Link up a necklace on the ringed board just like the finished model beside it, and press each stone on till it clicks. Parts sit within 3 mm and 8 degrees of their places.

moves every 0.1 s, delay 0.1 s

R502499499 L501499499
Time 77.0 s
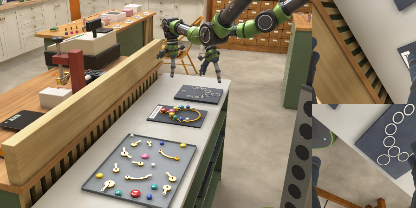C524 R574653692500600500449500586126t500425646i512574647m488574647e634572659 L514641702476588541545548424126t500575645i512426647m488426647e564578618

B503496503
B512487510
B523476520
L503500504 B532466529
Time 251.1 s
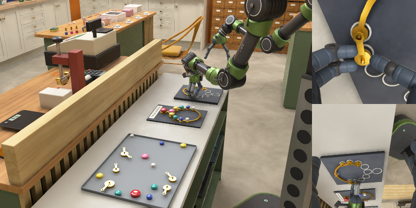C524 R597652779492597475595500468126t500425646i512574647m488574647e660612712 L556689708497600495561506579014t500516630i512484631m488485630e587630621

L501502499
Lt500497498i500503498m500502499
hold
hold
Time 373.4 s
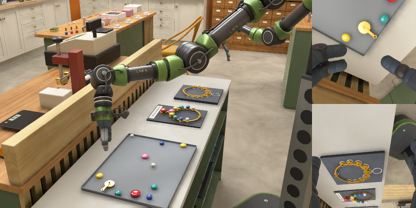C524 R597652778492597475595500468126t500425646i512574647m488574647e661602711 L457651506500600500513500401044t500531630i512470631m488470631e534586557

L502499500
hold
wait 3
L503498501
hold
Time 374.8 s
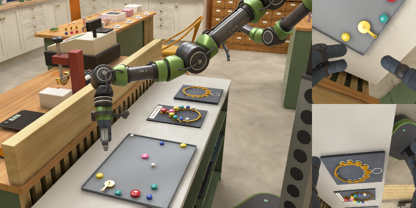C524 R597652778492597475595500468126t500425646i512574647m488574647e661602711 L458652506500600500514500401044t500531630i512470631m488470631e535587557

R502498500e499512502 L502511500e499513501
Re498513502 L502514500e499515501
Re498516503 L502517500e499517501
Re498518503 L502519500e499520501
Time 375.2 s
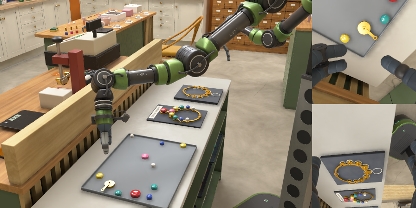C524 R597652778492597475595500468126t500425646i512574647m488574647e661607712 L458656506500600500514500401044t500531630i512470631m488470631e535592557

Re497519504 L501521500e499522500
Re497520504 L501523500e498523500
Re497520505 L501524500e498524500
Re496520505 L502525500e499524500
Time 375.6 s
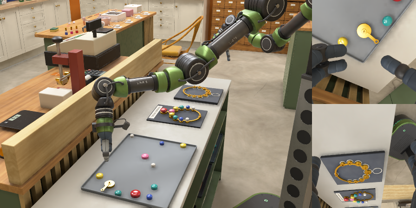C524 R597652778492597476595500468126t500425646i512574647m488574647e660615713 L458664506500600500514500401044t500531630i512470631m488470631e535601557

Re496519505 L502525500e499524500
Re496519505 L502526500e499523500
Re496518506 L502525500e498523500
R501499500e496518506 L501524500e498523500
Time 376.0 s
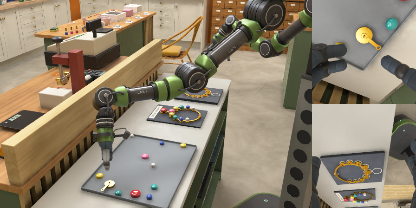C524 R597652778492597476595500468126t500425646i512574647m488574647e659622714 L458675506500600500514500401044t500531630i512470631m488470631e535609557

Re496518506 L501523500e499524501
R501500499e496518506 L501521500e499525501
Re496515506 L502519500e499522501
Re496512505 L502516500e499518501
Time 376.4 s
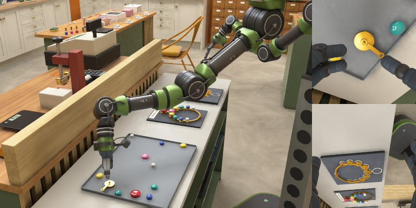C524 R597652778492597476595500468126t500425646i512574647m488574647e658628716 L458682506500600500514500401044t500531630i512470631m488470631e535618557

Re497509504 L502513500e499513500
R502501500e498507504 L502510500e499510500
Re498505503 L502507500e499507500
hold
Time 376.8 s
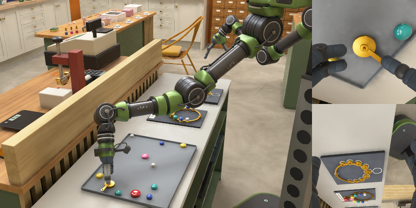C524 R597652778492597475595500468126t500425646i512574647m488574647e658631717 L458687506500600500514500401044t500531630i512470631m488470631e535623557

hold
hold
hold
L502501499
L503503499500499500500
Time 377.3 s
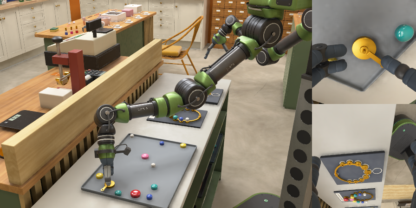C524 R597652778492597475595500468126t500425646i512574647m488574647e658631717 L458688506500600500514500401044t500531630i512470631m488470631e535623557

L504505499
L504505500
L503506500
L502506500
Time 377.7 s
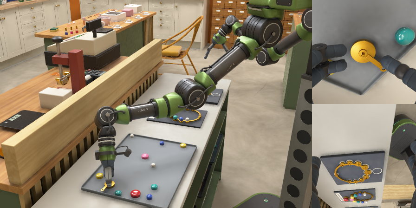C524 R597652778492597475595500468126t500425646i512574647m488574647e658631717 L458690506500600500514500401044t500531630i512470631m488470631e535623557

L502506499
L501506499
L501506499
L501505500
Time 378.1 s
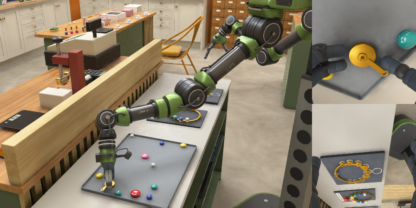C524 R597652778492597475595500468126t500425646i512574647m488574647e658631717 L458692506500600500514500401044t500531630i512470631m488470631e535622556

L501503500
L501502500
hold
L501500500
